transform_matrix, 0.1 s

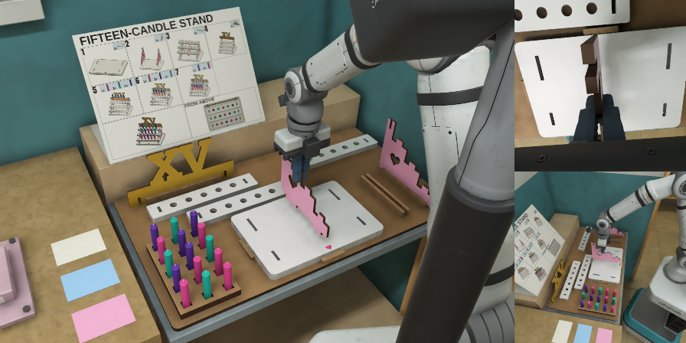R 502 168 947, 1 -1 -100, 40 -92 1, 5. Base. Camera -337 339 1609, 79 -7 -61, -8 -100 1
matrix: 0.916 0.402 0.009 0.502 0.402 -0.916 -0.005 0.168 0.006 0.008 -1.000 0.947; gripper: 0.005
base: 0.000 0.000 0.000

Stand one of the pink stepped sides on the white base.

matrix: 0.916 0.402 0.008 0.480 0.402 -0.916 0.000 0.218 0.007 0.003 -1.000 0.948; gripper: 0.000
